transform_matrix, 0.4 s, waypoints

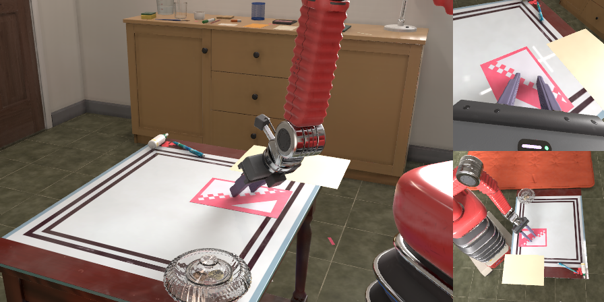R 509 316 658, 70 10 -70, 14 -99 0, 41. Camera -491 789 1195, 85 -36 -37, -39 -92 1
matrix: 0.696 0.142 0.704 0.509 0.099 -0.990 0.101 0.316 0.711 -0.001 -0.703 0.658; gripper: 0.041

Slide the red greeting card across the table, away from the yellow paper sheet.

matrix: 0.702 0.144 0.698 0.494 0.100 -0.990 0.104 0.470 0.706 -0.003 -0.709 0.655
